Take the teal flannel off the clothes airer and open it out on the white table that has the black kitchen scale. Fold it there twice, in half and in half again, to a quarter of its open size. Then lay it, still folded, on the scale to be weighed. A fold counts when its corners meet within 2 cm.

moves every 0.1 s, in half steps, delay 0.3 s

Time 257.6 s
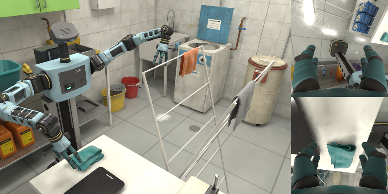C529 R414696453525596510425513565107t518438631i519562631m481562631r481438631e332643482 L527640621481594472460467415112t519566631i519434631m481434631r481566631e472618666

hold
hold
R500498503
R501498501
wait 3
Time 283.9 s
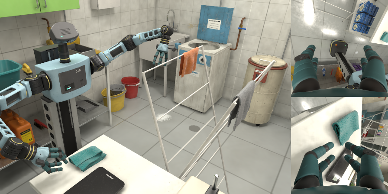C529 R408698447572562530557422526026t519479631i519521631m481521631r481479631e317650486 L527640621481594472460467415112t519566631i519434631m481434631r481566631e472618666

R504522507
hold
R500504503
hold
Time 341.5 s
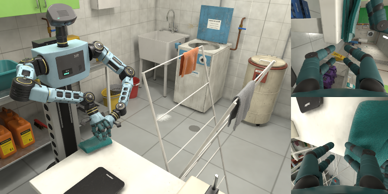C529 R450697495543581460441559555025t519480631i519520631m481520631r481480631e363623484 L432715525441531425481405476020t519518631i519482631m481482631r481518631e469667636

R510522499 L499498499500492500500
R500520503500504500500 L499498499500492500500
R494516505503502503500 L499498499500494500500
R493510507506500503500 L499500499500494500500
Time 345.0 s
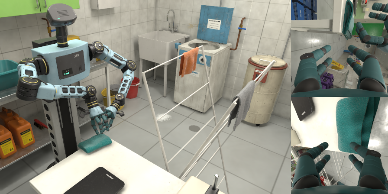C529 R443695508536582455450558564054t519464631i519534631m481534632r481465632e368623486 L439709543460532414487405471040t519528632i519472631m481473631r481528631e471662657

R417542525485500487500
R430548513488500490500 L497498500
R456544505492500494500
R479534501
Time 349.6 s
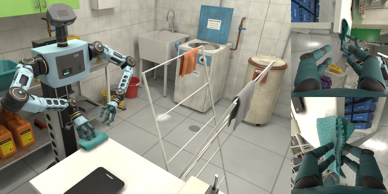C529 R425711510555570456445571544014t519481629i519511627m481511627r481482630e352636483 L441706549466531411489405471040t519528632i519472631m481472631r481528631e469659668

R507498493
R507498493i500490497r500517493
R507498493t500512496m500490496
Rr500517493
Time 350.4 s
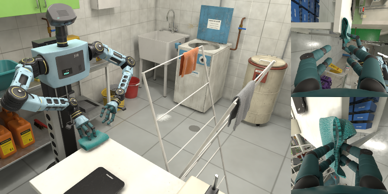C529 R427710508555571456445571544010t519482630i519509627m481510627r481483630e352634483 L441706549466531411489405471040t519528632i519472631m481472631r481528631e469659668

hold
hold
R500500500
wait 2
Ri500490497
R499500501r500517493
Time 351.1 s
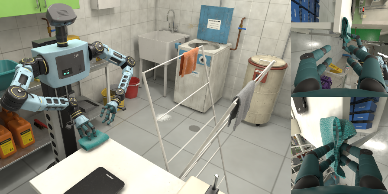C529 R427709508555571456445571544010t518483630i519509627m481510627r481483630e352634483 L441706549466531411489405471040t519528632i519472631m481472631r481528631e469659668

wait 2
R500500500m500489496
hold
R499500501
Rr500517493
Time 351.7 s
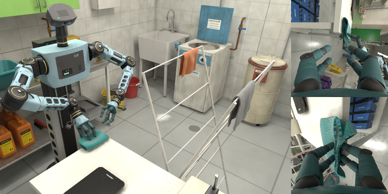C529 R427709508555571456445571544010t519483630i519509628m481510628r481484630e352634483 L441706549466531411489405471040t519528632i519472631m481472631r481528631e469659668

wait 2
R500500500t500510497i500491497m500491497r500515494
R503502497t500500499i500503501m500503501r500504498
R505504493t500486501i500520503m500519503r500487501
Rt500480501i500528503m500527503r500479501
Rt500480501i500527502m500526502r500478501
Rt500489500i500516501m500516501r500484500
Rt500497500i500506500m500506500r500494500
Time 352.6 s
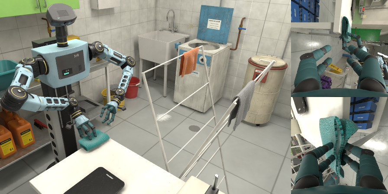C529 R427709508555571456445571544027t519476631i519519630m481520630r481478631e352634483 L441706549466531411489405471040t519528632i519472631m481472631r481528631e469659668

hold
Rm500499500r500501500
hold
hold
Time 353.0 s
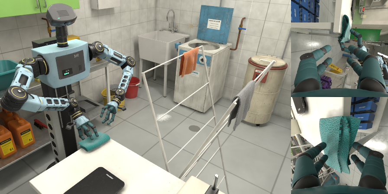C529 R427710508555571456445571544061t519462631i519538631m481539631r481461631e352634483 L441706549466531411489405471040t519528632i519472631m481472631r481528631e469659668

R499498501
hold
R497498503
R496498504
R493498507
R491496508
R490496507
R490496507
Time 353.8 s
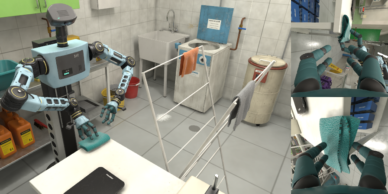C529 R427710508555571456445571544060t519462631i519538631m481538631r481461631e352634483 L441706549466531411489405471040t519528632i519472631m481472631r481528631e469659668

R490498507
R491498508
R493498507
hold
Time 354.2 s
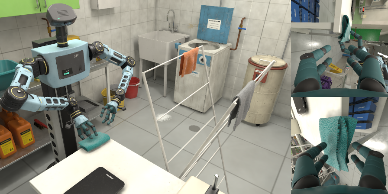C529 R426709509555571456445571544060t519462631i519538631m481538631r481461631e351634483 L441706549466531411489405471040t519528632i519472631m481472631r481528631e469659668

R497498503
hold
hold
R493490504503500503500t500509500i500491500m500491500r500509500
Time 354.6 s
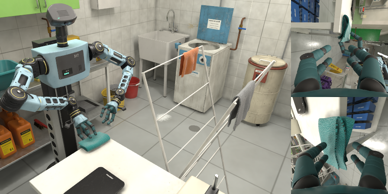C529 R425709510555571456445571544060t519462631i519538631m481538631r481461631e351634483 L441706549466531411489405471040t519528632i519472631m481472631r481528631e469659668

R490480507507500507500t500512500i500488500m500488500r500512500
R487466509515500516500t500512500i500488500m500488500r500512500
R488458508519500523500t500511500i500488500m500488500r500512500
R496458501523500531500t500504499i500494499m500494499r500506499
R507460493526500534500t500512497i500483495m500482495r500518495
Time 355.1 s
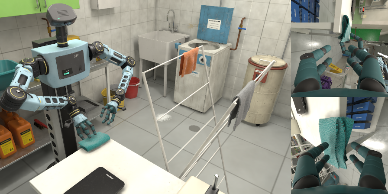C529 R424708510554572457444569545048t519469631i519533631m481532632r481467631e350634482 L441706549466531411489405471040t519528632i519472631m481472631r481528631e469659668

R520466484527502535500t500504499i500495499m500494499r500506499
R529470478530502535500t500511497i500485495m500485495r500515495
R535482473531500537500t500497501i500504502m500505502r500495502
R539494469533500538500t500496502
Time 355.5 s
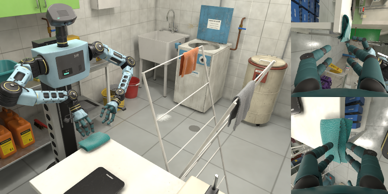C529 R423702511542584466434554552026t519479630i519521630m481520631r481479630e348627481 L441706549466531411489405471040t519528632i519472631m481472631r481528631e469659668

R542504466533500538500t500494502r500492503
R544510468531500537500
R539514472526500531500
R530520480522500523500
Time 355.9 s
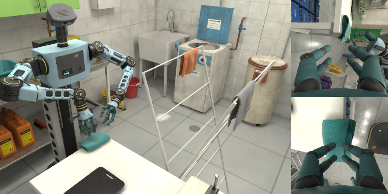C529 R428699507523595481426530560017t519482630i519516630m481516630r481484630e352622482 L441706549466531411489405471040t519528632i519472631m481472631r481528631e469659668

R517528487514500515500
R507536493
R502532496e515508505
R502526496e513506505
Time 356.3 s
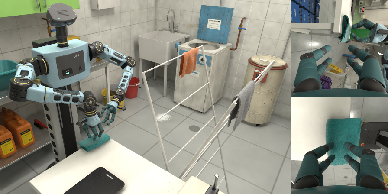C529 R435701502504600497422505563023t519480631i519520631m481520631r481480631e362623484 L441706549466531411489405471040t519528632i519472631m481472631r481528631e469659668

R509514492
R516510485
R522508480t500497501
R525506474r500496501
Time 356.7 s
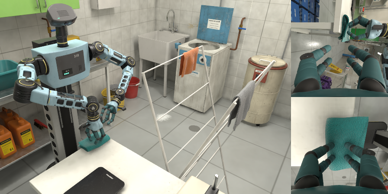C529 R436706501500600500422500563022t519481630i519520631m481520631r481481631e365625485 L441706549466531411489405471040t519528632i519472631m481472631r481528631e469659668

R527506473t500496502
R528506471r500496501
R529506473t500496501
R528504474r500497501
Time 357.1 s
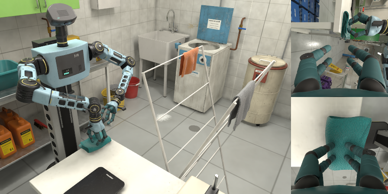C529 R440707498500600500422500563023t518482630i519521631m481520631r481482631e369626487 L441706549466531411489405471040t519528632i519472631m481472631r481528631e469659668

R522500480
R513496485
R505484493497500497500t501500500r500497500
R499470501495500494500i500498500
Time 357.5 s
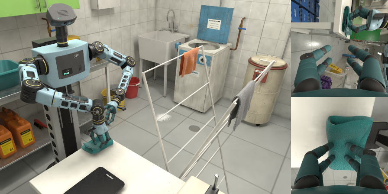C529 R444707494500600501422500563027t518478631i519521631m481520631r481480631e372628488 L441706549466531411489405471040t519528632i519472631m481472631r481528631e469659668

R491462514486500485500i500498501r500499500
R486460526480500478500t500502500r500501500
R485466531480500475500i500500501r500502500e461466484
R485474528482500478500i500501500
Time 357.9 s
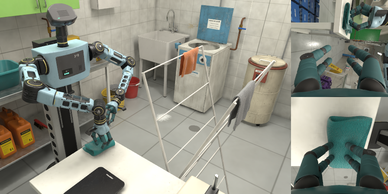C529 R446705492501600500422501563026t519478631i519521631m481520631r481478631e372627488 L441706549466531411490405471040t519528632i519472631m481472631r481528631e469659668

R491484517
hold
hold
R499500501
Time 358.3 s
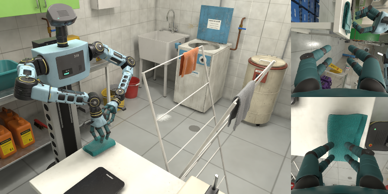C529 R444699496514598488424518562024t519480631i519520632m481520631r481479631e366621485 L441706549466531411489405471040t519528632i519472631m481472631r481528631e469659668

hold
hold
hold
R490500510496500496500
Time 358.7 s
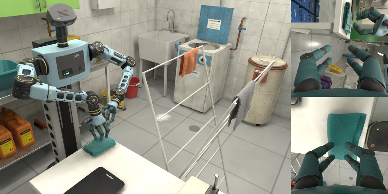C529 R444698497516598487424521562024t519480631i519520632m481520631r481479631e365621485 L441706549466531411489405471040t519528632i519472631m481472631r481528631e469659668

R479500519492500488500
R462500538484500480500
R446500553477500472500
R437506564473500468500
R434514567473500465500
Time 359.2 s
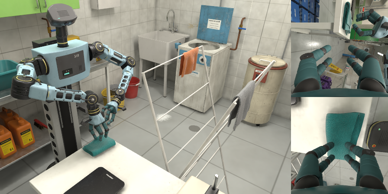C529 R442699499519597484425525561024t519480631i519520632m481520631r481480631e363620485 L441706549466531411490405471040t519528632i519472631m481472631r481528631e469659668

R440524561473500465500
R448532553472500464500
R456544546472498464500
R462558544470498462500
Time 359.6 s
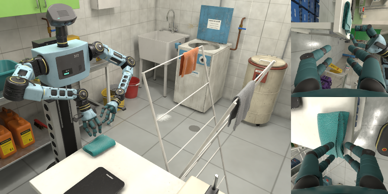C529 R433700508536588470432547555024t519480631i519520632m481520631r481480631e356621483 L441706549466531411489405471040t519528632i519472631m481472631r481528631e469659668

R469574534470498462500e522602521
R478586529473500462500e513620529
R485580519478500471500e496614531
R490566512484500477500e486590526
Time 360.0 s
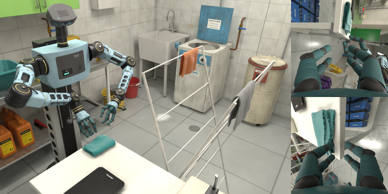C529 R425709516555570455445571544024t519480631i519521632m481520631r481480631e358635484 L441706549466531411489405471040t519528632i519472631m481472631r481528631e469659668

R493540507e487554518
Re491526508
hold
hold
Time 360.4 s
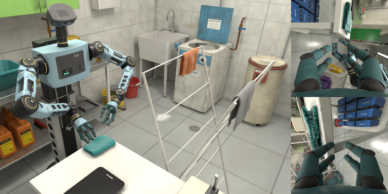C529 R424719518564557449456582537024t519480631i519521632m481520631r481480631e358648488 L441706549466531411489405471040t519528632i519472631m481472631r481528631e469659668

hold
hold
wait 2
R499500499
hold
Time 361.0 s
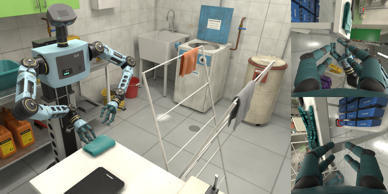C529 R424721518565556448457583536024t519480631i519521632m481520631r481480631e357652489 L441706549466531411489405471040t519528632i519472631m481472631r481528631e469659668

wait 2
R500480497503500506500
R500456494507500510500
R503426486513500517500
R508406479519500523500
R521398458523500528500
R538402441523500531500
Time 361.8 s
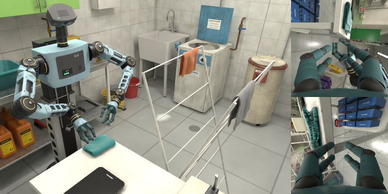C529 R424717517563559449454581537024t519480631i519521632m481520631r481480631e356650488 L441706549466531411489405471040t519528632i519472631m481472631r481528631e469659668

R551422428524500529500
R557444429523500528500
R555474438522500523500
R549498452518500519500e525474501
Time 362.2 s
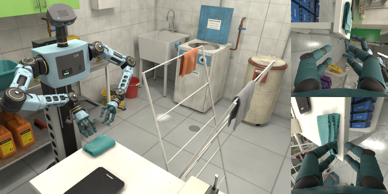C529 R427702510552574457442567546024t519480631i519521632m481520631r481480631e350636483 L441706549466531411489405471040t519528632i519472631m481472631r481528631e469659668

R535516470512500513500
R520522484
R506522495
R500520500
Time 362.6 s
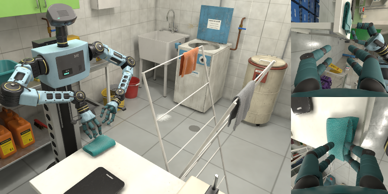C529 R437699500540586468434552554024t519480631i519521632m481520631r481480631e352627482 L441706549466531411489405471040t519528632i519472631m481472631r481528631e469659668

R499518501
R499518501
R499518501
R500516503
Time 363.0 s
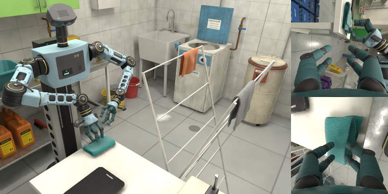C529 R438702499539586468433550555024t519480631i519521632m481520631r481480631e353628482 L441706549466531411489405471040t519528632i519472631m481472631r481528631e469659668

R500512503
hold
R499498501
R500488500i500501500
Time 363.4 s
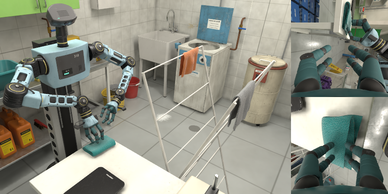C529 R438705499539586468433550555024t519480631i519520631m481520631r481480631e354630482 L441706549466531411489405471040t519528632i519472631m481472631r481528631e469659668

R504472499
R511462498497500497500
R527458494495500491500
R541464492492500488500
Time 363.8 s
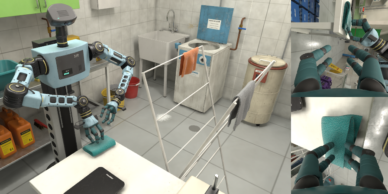C529 R438705499539586468433550554023t519480631i519519631m481519631r481480631e354630483 L441706549466531411489405471040t519528632i519472631m481472631r481528631e469659668

R547474489491500487500
R541482492490500490500
R527488494
hold
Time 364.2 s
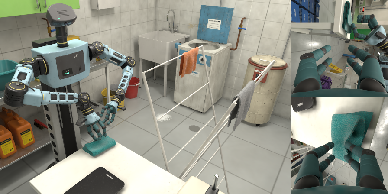C529 R444698498543583465436556553024t519480631i519520631m481520631r481480631e356628483 L441706549466531411489405471040t519528632i519472631m481472631r481528631e469659668

hold
hold
hold
hold
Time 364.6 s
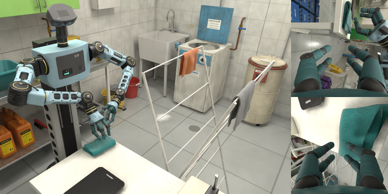C529 R448696497546581463437559551024t519480631i519520631m481520631r481480631e359628483 L441706549466531411489405471040t519528632i519472631m481472631r481528631e469659668

R499500501 L509500492499498499500
L520500484499496499500
L536498472500494500500
L545498464500492500500
L544498462500492500500
L537500469
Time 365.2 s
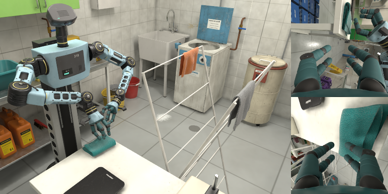C529 R448697497546581463437559551024t519480631i519520631m481520631r481480631e359628483 L442706548467531411489405471040t519528632i519472631m481472631r481528631e469660667

L523498481
hold
hold
hold
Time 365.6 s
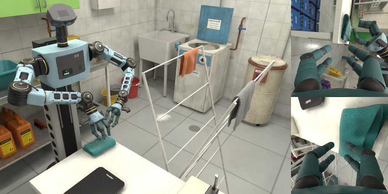C529 R448697497546581463437559551024t519480631i519520631m481520631r481480631e359628483 L450706542470530410491405471040t519528632i519472631m481472631r481528631e471660662

R492504497504500504500
R485510492510500510500
R476518486513500517500
R474526483518498522500
